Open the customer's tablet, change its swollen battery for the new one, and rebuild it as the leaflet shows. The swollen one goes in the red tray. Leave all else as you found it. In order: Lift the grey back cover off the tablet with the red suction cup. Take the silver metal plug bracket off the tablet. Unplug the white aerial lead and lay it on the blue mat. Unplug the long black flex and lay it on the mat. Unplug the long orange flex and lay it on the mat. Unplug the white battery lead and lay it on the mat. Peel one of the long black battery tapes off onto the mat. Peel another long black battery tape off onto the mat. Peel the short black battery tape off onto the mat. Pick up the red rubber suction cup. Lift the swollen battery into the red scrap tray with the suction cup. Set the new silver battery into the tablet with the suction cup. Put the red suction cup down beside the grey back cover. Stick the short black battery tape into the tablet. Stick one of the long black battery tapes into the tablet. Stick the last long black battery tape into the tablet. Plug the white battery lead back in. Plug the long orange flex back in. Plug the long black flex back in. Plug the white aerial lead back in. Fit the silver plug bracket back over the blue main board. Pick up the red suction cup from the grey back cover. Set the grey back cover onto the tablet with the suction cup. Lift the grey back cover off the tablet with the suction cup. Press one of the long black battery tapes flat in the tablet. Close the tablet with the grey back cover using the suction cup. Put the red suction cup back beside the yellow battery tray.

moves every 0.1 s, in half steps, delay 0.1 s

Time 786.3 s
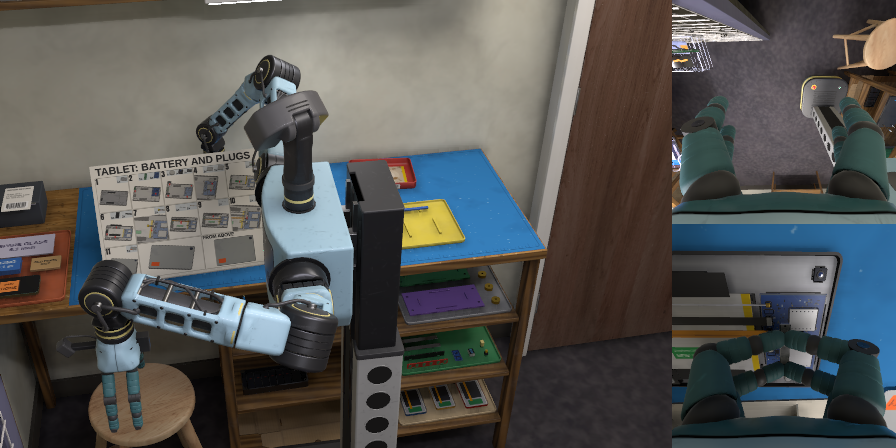C536 R414838750499600499597502524000t519494608i519507608m481506609r481494609e466732723 L421758488499600502484498599112t519566631i519434631m481434631r481566631e492724487

R480514503
R492508501
hold
hold
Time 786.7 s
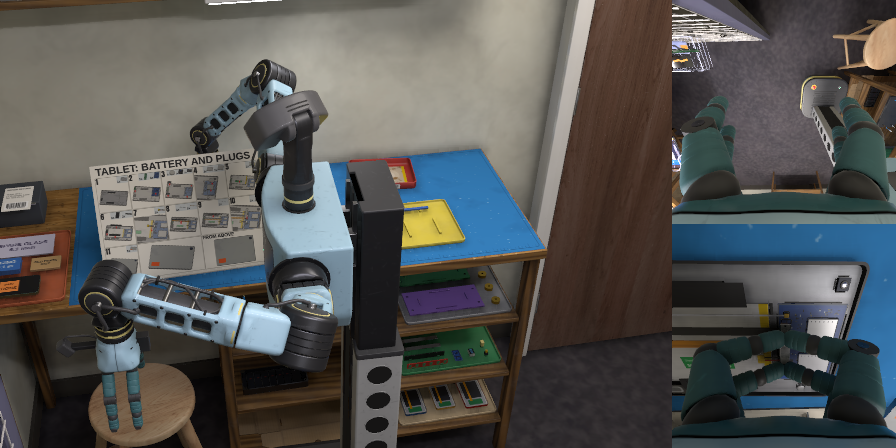C536 R411840751498600499597502524000t519494608i519507608m481506609r481494609e464734724 L421758488499600502484498599112t519566631i519434631m481434631r481566631e492725487

hold
R503500500
hold
R503502500
R503502500
R503502500
R503502500
